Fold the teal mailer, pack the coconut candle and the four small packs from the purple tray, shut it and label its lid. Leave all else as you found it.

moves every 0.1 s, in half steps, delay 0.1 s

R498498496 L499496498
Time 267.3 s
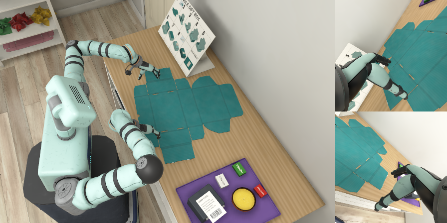C558 R477792402500600500599500511081t513490603i518589604m503589605e485723336 L476802494500600500401500490081t513510603i518411604m503411605e384772514

B497504504
B490514516
R493496504 L492498502 B481526529
B474536539
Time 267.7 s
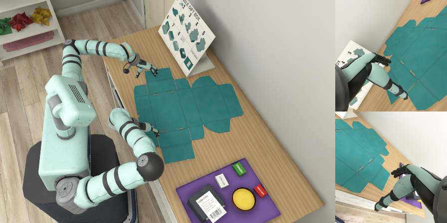C558 R473792409499600501599501516081t513490603i518589604m503589605e482723346 L467802501499600501401499485081t513510603i518411604m503411605e372773519

B471541545
B471540545
B475534538
B483524527
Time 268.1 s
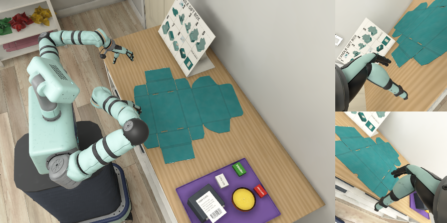C558 R451792437500600499596500529081t513490603i518589604m503589605e471723372 L433803528501600499404500472081t513510603i518411604m503411605e340772530

B492511513
hold
hold
hold
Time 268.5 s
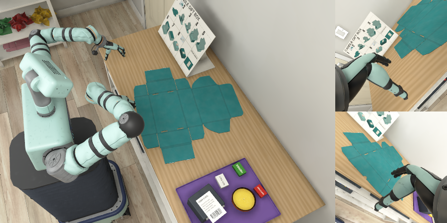C558 R449792439499600500595501531081t513490603i518589604m503589605e469723376 L430802528500600500405500470081t513510603i518411604m503411605e335772531

hold
hold
hold
hold
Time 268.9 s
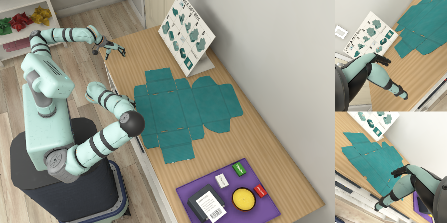C558 R448792440500600500595500531081t513490603i518589604m503589605e469723377 L429803530500600500405500470081t513510603i518411604m503411605e335773531

hold
hold
hold
R497508499e489490505 L497508499e498494501
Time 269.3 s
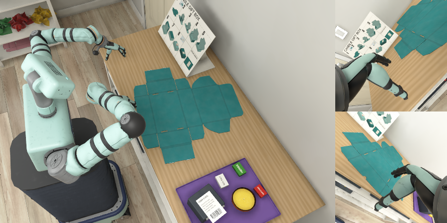C558 R449792439500600500595500531081t513490603i518589604m503589605e469723377 L430803529500600500405500470081t513510603i518411604m503411605e335772531

R499526498e481486507 L499526498e498498501
R501536497e482498509 L501536497e501516502
R501536497e485506510 L501536497e502528499
R499526498e484502508 L499526498500500500500e499526498
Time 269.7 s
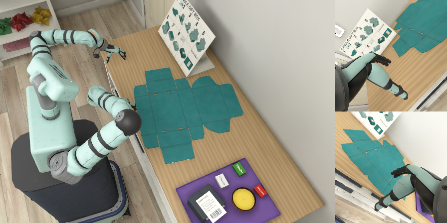C558 R449800440500600500595500531081t513490603i518589604m503589605e466722379 L430811529500600500405500470081t513510603i518411604m503411605e334775531

R496508497e480490505
Re486488503
L496494496
hold
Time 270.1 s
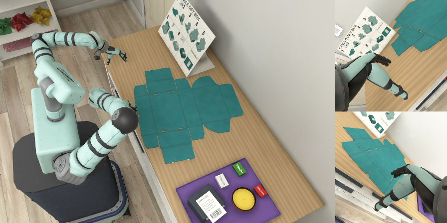C558 R449801440500600500595500531081t513490603i518589604m503589605e463720379 L429812529500600500405500470081t513510603i518411604m503411605e334777531

hold
hold
R499498498 Lt508496501i500497499m500499500
Lt533475500i501490495m500490498
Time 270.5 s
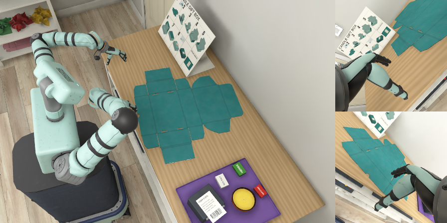C558 R449802440500600500595500531081t513490603i518589604m503589605e463720379 L430812529500600500405500470081t514510604i518411604m503410605e334777531

Lt550449488i503477486m500482496
Lt542428471i504473480m500467485
R498498496 Lt508423460m500473486
Lt487444468i502488489m500480486
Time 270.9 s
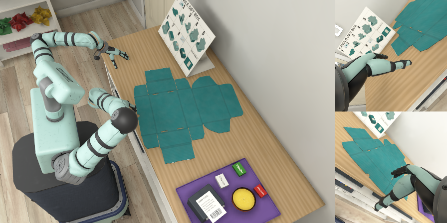C558 R449801440500600500595500531081t513490603i518589604m503589605e463720379 L429812529500600500405500470048t568444580i521387590m503380594e334777531

Lm500491492
Li501496496m500496495
Lt493496498i501498498
Rt500498499i500502499 Lm500499499
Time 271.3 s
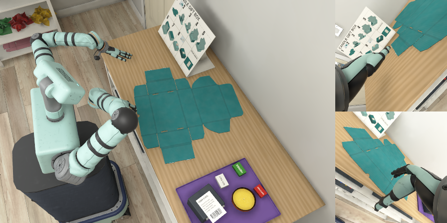C558 R449801440500600500595500531081t513490603i518589604m503589605e463720379 L429812529500600500405500470024t549414563i522382585m503372587e334777531

Rt500493497i500509496m500505498 Lt498499500i500500499
Rt500486492i500516491m500513493
Rt499483489i500519487m500517489 Lm501500500
Rt500485488i500515489m500516488 Li500496495
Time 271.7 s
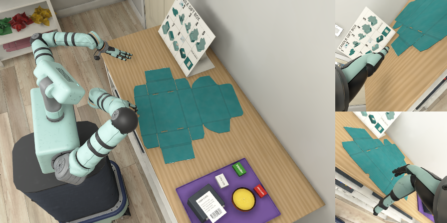C558 R449802440500600500595500531081t513478597i518602598m503600600e463720379 L429812529500600500405500470023t547413563i522384587m503371586e334777531

Ri500510491m500511491
Ri500504495
Ri500501498 Lm500500499
Li500501500
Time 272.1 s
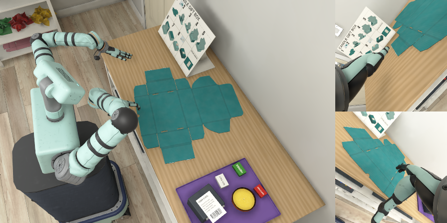C558 R449802440500600500595500531081t513469589i518610590m503611591e463720379 L429812529500600500405500470024t547413563i522382584m504372587e334777531

L499496498i501498497
L502498504i500501500m500501500
L506500513500502500500i501496495m500501500e510510506
L513502521498502501500e519524506
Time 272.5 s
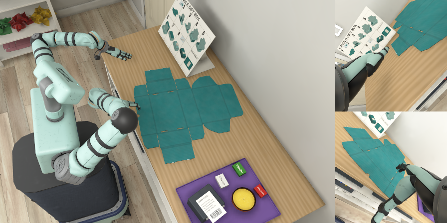C558 R449802439500600500595500531081t513469589i518610590m503611591e463720379 L430812531500600500404499471021t547413563i522384587m504375591e335778531

L520504526496504502500m500496495e528532511
L525508528496508502500i500497496e535538512
L532512529495510503500e545544513
L542512526496514504500e557540516
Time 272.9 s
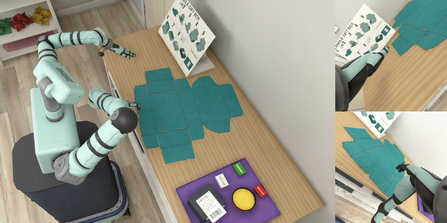C558 R449802440500600500595500531081t513469589i518610590m503611591e463720379 L436815537497600496403496476022t547413563i522382584m504374590e343786534

L551510521496518504500i500501500e569536517
L559508515496522504500i500498497e581536515
L565506510496528506500e587528512
L568500502498530505500e595516511
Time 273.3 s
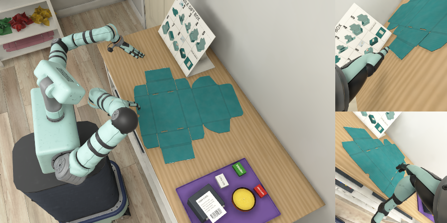C558 R449801440500600500595500531081t513469589i518610590m503611591e463720379 L449818541491599493401490493022t547413563i522383586m504374589e360792537

L571494494500532504500
L572486491504534504500
L568478488506534504500
L560472486506532504500e581480497
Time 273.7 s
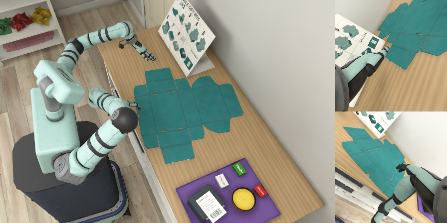C558 R449802440500600500595500531081t513469589i518610590m503611591e463720379 L464816540485599497403485518022t547413563i522382585m504374589e381792538

L551470486508528503500e570472496
L543468487507522501500e558474495
L533470490506518499500e548480494
L523476493504514500500e535486494
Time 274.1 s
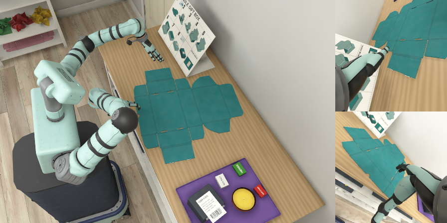C558 R449801439500600500595500531081t513469589i518610590m503611591e463720379 L475810538483598506409482536022t547413563i522382585m504374589e393786537

L513484494503508501500e522490496
hold
L499494498502500499500
hold
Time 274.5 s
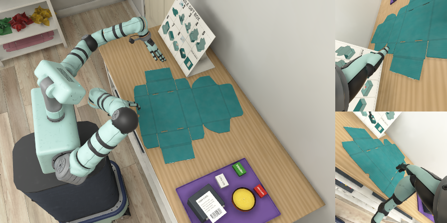C558 R449802440500600500595500531081t513469589i518610590m503611591e463720379 L476809538482598507410481538022t547413563i522382585m504374589e396784536

hold
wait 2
L498496496
L496494496
L496494496
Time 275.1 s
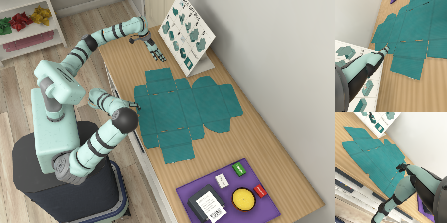C558 R449802440500600500595500531081t513469589i518610590m503611591e463720379 L476808538483598507410481538022t547413563i522382585m504374589e395784536

hold
hold
hold
R498498496502502504500
R494502496503504510500e508504494
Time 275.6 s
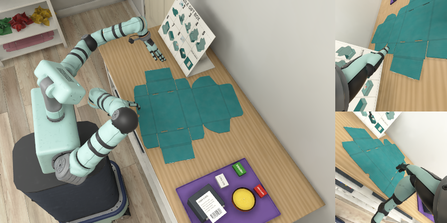C558 R449802439499600500595501530081t513469589i518610590m503611591e463720379 L476808538483598507410481538022t547413563i522382585m504374589e395784536

R489504496505508520500e511508490
R483506497506514530500e520512481
R477506498510518542500e525518474
R471502501514524551500e529520465
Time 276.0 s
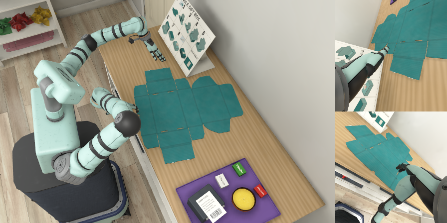C558 R444803440477597507595521521081t513469589i518610590m503611591e466722375 L476808538483598507410481538022t547413563i522382585m504374589e395784536

R468494503519530560500e534526456
R465482511522538572500e537532448
R470468520527548580500e538536441
R480450528531556588500e537540432
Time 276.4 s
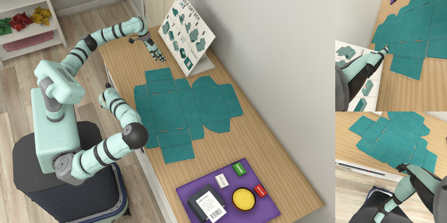C558 R436800444438571535576565503081t513469589i518610590m503611591e473728364 L476808538483598507410481538022t547413563i522382585m504374589e395784536

R500428536535564597500e535546427
R530410541538574602500e530550422
R571396538539584608500e525554416
R619390528542594611500e518556411
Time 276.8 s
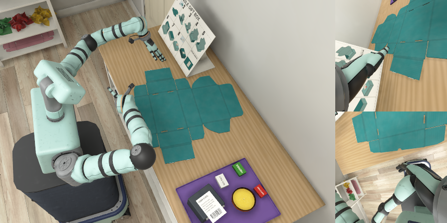C558 R443779454443504582511599502081t513469589i518610590m503611591e479737347 L476808538483598507410481538022t547413563i522382585m504374589e395784536

R670396504546602614500e509560406
R711418470546608614500
R736444435546610609500
R729468417548604599500e497560441
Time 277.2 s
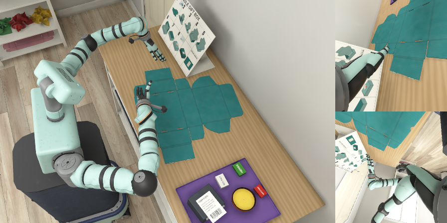C558 R490760449536461585454572552081t513469589i518610590m503611591e479747328 L476808537483598507410481538022t547413563i522382585m504374589e395784536

R699486425545594589500e507562474
R662498448541578582500e518566509
R623512469537562582500e524574530
R591530481534550586500e523580542
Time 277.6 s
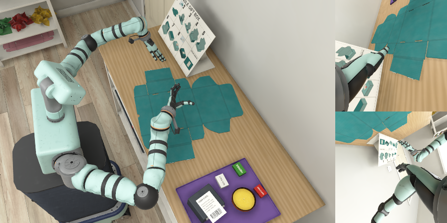C558 R529760435592487536467520592081t513469589i518610590m503611591e482761327 L476808537483598507410481538022t547413563i522382585m504374589e395784536

R566550485531542592500e519582542
R542564486525532595500e513582543
R520576486522522594500e506582539
R501578488520514593500e499576534
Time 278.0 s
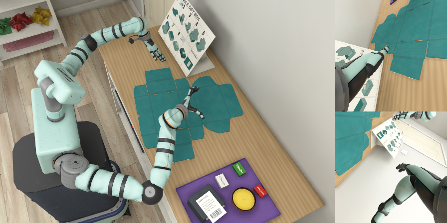C558 R539776432586548516491485598081t513469589i518610590m503611591e484778335 L476808538483598507410481538022t547413563i522382585m504374589e395784536

R487576488518506589500e495572530
R477570485516500581500e491566522
R472562476511498571500e488556513
R472554467506496562500e488544504
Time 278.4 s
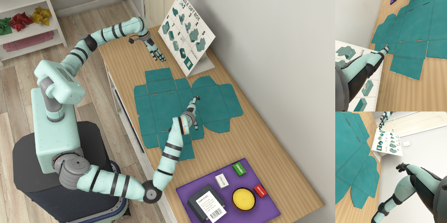C558 R534794429543588523507472596081t513469589i518610590m503611591e483792339 L476808538483598507410481538022t547413563i522382585m504374589e395784536

R474544462504496552500e489534496
R476536461501496542500e490528494
R479528463500494531500e492520493
R483520471498494523500e495512494
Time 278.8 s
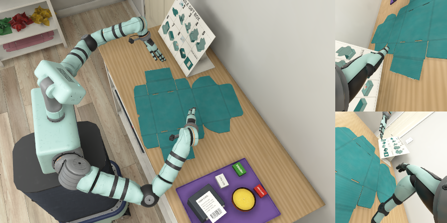C558 R528803421511596526512473595081t513469589i518610590m503611591e480799337 L476808537483598507410481538022t547413563i522382585m504374589e395784536

R487510479499498516500e496506497
R494502487
R497498495499500503500
hold
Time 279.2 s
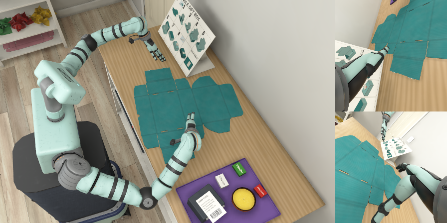C558 R526805418503597526513474596081t513469589i518610590m503611591e479800336 L476808537483598507410481538022t547413563i522382585m504374589e395784536

hold
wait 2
R496496497
R496494496
hold
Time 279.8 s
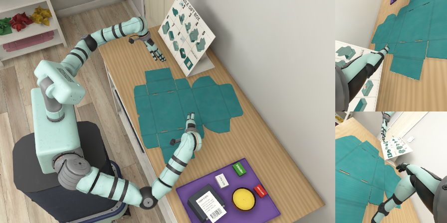C558 R526805418503597525513474596081t513469589i518610590m503611591e479799335 L476808537483598507410481538022t547413563i522382585m504374589e395784536

hold
R522516504t500501501i500499501m500499501 L541534497
R546536511t500506506i500493506m500493506 L580574495499500498500
R554548513502498499500t500511509i500488509m500488509 L579598496
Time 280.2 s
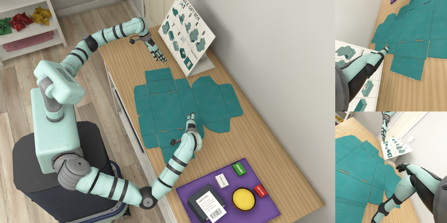C558 R529807419503597525513474596081t513469589i518610590m503611591e480800339 L482814537483598507410481538022t547413563i522382585m504374589e404788532

R550554511t500511508i500488509m500487509 L551602499
R538572508t500508505i500487508m500487508 L521564498
R525582505t500505503i500489507m500489507
R513554503t500503502i500494503m500495503 L496498497
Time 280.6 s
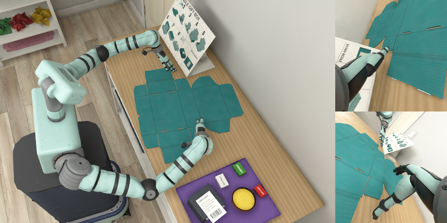C558 R539822422502596526512474596081t513480598i518596601m503596602e479804347 L492831537483598506410481538022t547413563i522382585m504374589e409795528

R504518498t500504502i500495502m500495502
R499502498t500505503
Ri500501500m500499500
Rt500506501i500493502m500495501
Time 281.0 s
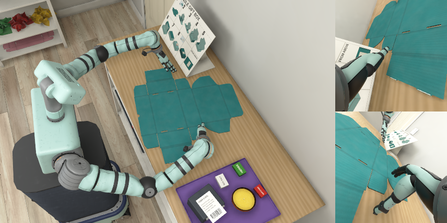C558 R541827422503596526512474596081t513485601i518589603m503590605e479805348 L492831537483598507409482538022t547413563i522382585m504374589e409795528

Rt500501500i500500501m500500501
Rt500506502i500498501m500499500 L497494499
Rt500501501i500503499m500502500
Rt500501501i500501500
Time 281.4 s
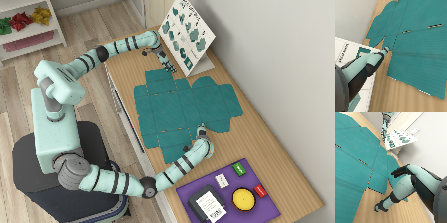C558 R541827422503596526512474596081t512489603i518588604m503589605e479805348 L492831537483598507409482538022t547413563i522382585m504374589e409795528

hold
hold
R500518496 L499520498
R499536494 L499540498
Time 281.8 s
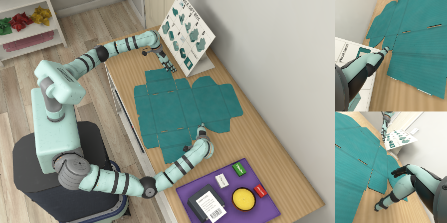C558 R541829422503596526512474596081t512489603i518589604m503590605e479805348 L492833537483598507409482538022t547413563i522382585m504374589e409796527

R497536495 L498538496502500499500
R494524496 L494528496
R480512492 L479512493
R465506488498500501500 L464504491501502502500m500499498
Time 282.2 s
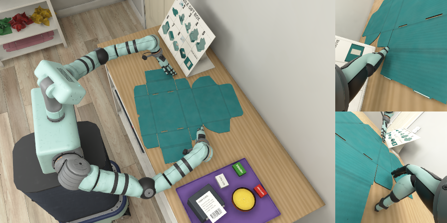C558 R539835421503597526512474596081t510490603i518589604m503590605e477809347 L490839537485599507409483538024t547413563i522382584m503371586e406799528

R459506485t504499500 L458500492501510506500i501498497m500500499
R457504481 L458498492502518508500i501498497m501500499
R456504479t507499500 L461498493504520507500i501498496m501500499
R457504481t507499500 L461498493504520509500i501498496m502503502
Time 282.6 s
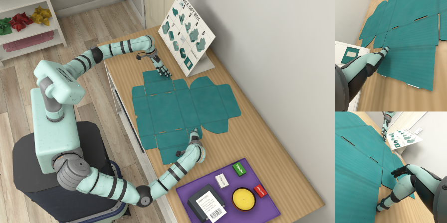C558 R530835418504597525512475596081t509490603i518589604m503590605e473813339 L482839536484598510414481547025t547413563i522381583m502371585e399800531

R459504480503498501500t508499500 L459496494504522509500i501498496m502500499
R462504481t508499500 L456496493503520510500i501498496m503503502
R464504482503496501500 L455496491503518510500i501498496m503503502
R465504484t507499500 L453496490504518509500i501498497m503501499
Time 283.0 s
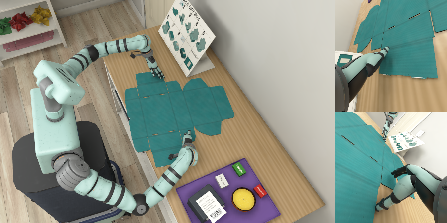C558 R522835414503597525510475596081t512490603i518589604m503590605e470816332 L473838535481597515422476558025t547413563i523380583m502371585e394798533

R466504486503496501500 L453496490504518509500i500498497m503501498
R464504487504494503500 L453496490504518509500i500500499m503502500
R468504489504492503500t506499499 L445496489506514508500i499499498m503501498
R474504493503490501500 L439494486506512508500m503501499
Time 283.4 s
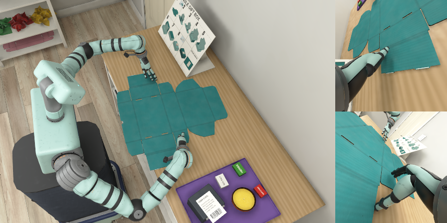C558 R516835412502597525506475597081t513489603i518589604m503590605e467817327 L463837533480596521431471566025t547413563i523380583m503370582e385796536

R475504495503488501500t507500499 L436494485504510509500m503501500
R473504496503488501500 L436496485504510507500i500499498e454486507
R474504497501488502500t505501500 L436496483505510506500i500499497m502501502e453486505
R475502499501488502500t505502500 L437494482505510506500i500499497m502501503e455480505
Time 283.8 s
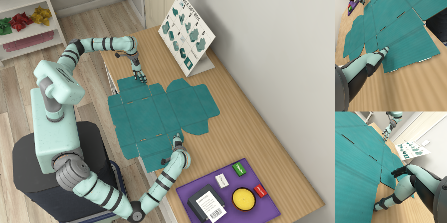C558 R510835411500597525496475597081t515488602i518589604m503590605e466817326 L449836530479594526437467570025t547413563i523380582m504371581e374792538

R479502499503492501500t503503501 L448496486504508507500i500499497
R486502498503494501500t504503501 L463498489503506505500i500499497m502502503
R490502498t499504501 L479498493i500499496
Rt502504500 Lm502502504
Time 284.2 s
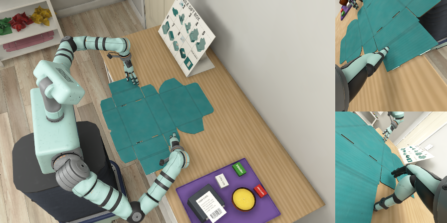C558 R507835411498597525491475596081t515489602i518589604m503590605e466817326 L441835528478593528441464572026t547413563i523379581m504370582e367789538

Rt500504501 Li500498494m502502504
Rt502505501 Li499500500
Rt501505501 Li500500502m501503504
Rt502505501 Lm501503504
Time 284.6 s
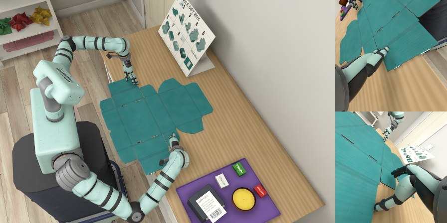C558 R507835411498597525492475596081t514489601i518589604m503590605e466817326 L441835528478593528441464572026t547413563i522378579m504370583e367788538

Rt499505501 Li500502503m501503505
Rt503504501 Li500501501m501504505
Lm501505506
Lm501503504
Rt502503501 Lm501504504
Rt501503501 Lm501503504
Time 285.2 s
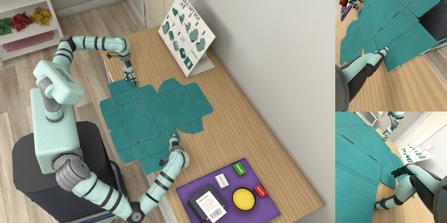C558 R507835411498597525492475596081t514491602i518589604m503590605e466817326 L441835528478594528441465572025t547413563i522380581m504370585e367788538

Rt499503501
Rt503503501 Lm501504504
Rt502503501 Lm501505505
Lm501505505
Rt501503500
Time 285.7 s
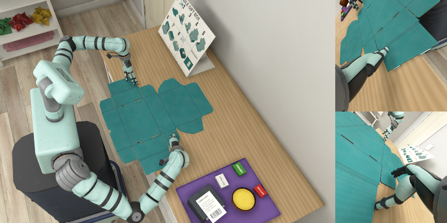C558 R507835411498597525492475596081t514491602i518589604m503590605e466817326 L441835528478594528441465572025t547413563i522380581m504370585e367788538

Rt499503501 Lm501505506
Rt503503501
Rt502503501 Lm500506506
Lm500505505
Rt501503501
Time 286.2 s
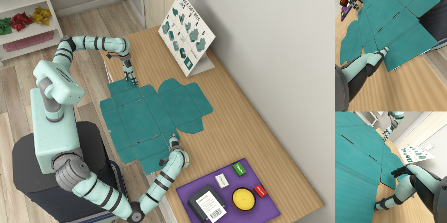C558 R507835411498597525492475596081t514491602i518589604m503590605e466817326 L441835528478594528441465572025t547413563i522380581m504371585e367788538

Rt499503501 Lm501506506
Rt503503501
Rt502503500
hold
Rt501503500
R485484505t499503501 L515494508494502501500m500506507
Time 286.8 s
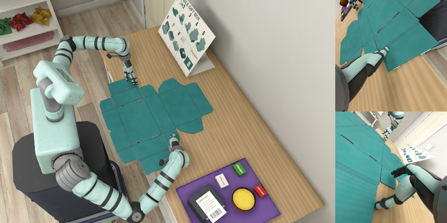C558 R507835411498597525492475596081t514491602i518589604m503590605e466817325 L441835528478594528441465572025t547413563i522380581m504371585e367788538

R465456515t503502501 L542486521480502496500
R437452525503498501500t498499501e504498498 L558498527462502488500m499504504
R405474534501496502500t497497501e491514500 L556526523445504480500m500497497
R386490537500496500500e485522505 L553546521436506476500m500495494
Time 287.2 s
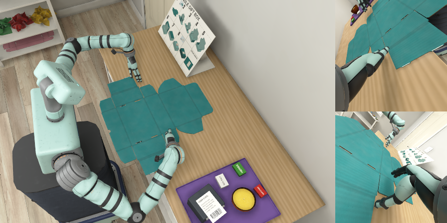C558 R497828416498597525491474596081t515492603i518589604m503590605e466817324 L451836531484599506441485579022t547413563i522380581m504377592e377797537

R379494540500494500500t500498500 L553552521434504475500
R379498540t501499500 L539540512452502479500m500497497
R381498539501496502500 L518518500479502490500
R378496539503494501500e489530541
